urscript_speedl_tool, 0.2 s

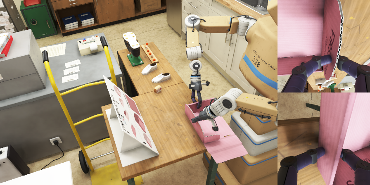R 238 998 958, -2 85 -52, 27 -50 -83, 12, tips 0 -5 140, 0 24 145. L 218 938 798, -26 86 45, -93 -10 -35, 0, tips 0 21 144, 0 8 139. Base. Camera 1026, -7 67 74, 99 10 0

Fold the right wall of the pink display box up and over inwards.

speedl(in_tool([0.003, 0.004, -0.001, -0.30, 0.01, 0.04]), a=5) # right
rq_move(255) # right
set_thumb([0.000, 0.000, 0.000]) # right
set_index([0.000, 0.000, 0.000]) # right
speedl(in_tool([0.002, 0.000, -0.001, 0.00, 0.00, 0.00]), a=5) # left
rq_move(255) # left
set_thumb([0.000, 0.000, 0.000]) # left
set_index([0.000, 0.000, 0.000]) # left
set_base([0.000, 0.000, 0.00])
